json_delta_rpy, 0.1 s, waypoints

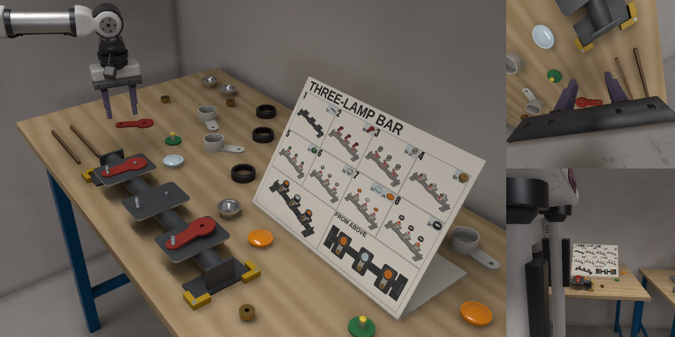R 672 250 122, 0 -1 -100, -96 28 0, 50. Base. Camera 230 -893 711, 50 68 -54, 80 -60 -1

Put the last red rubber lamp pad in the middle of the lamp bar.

{"arm": {"position": {"x": 9.8, "y": 17.8, "z": -4.5}, "rotation": {"roll": 0.0, "pitch": 0.0, "yaw": 10.3}}, "base": {"forward": -0.1, "left": -0.1, "turn_left": 0.0}}
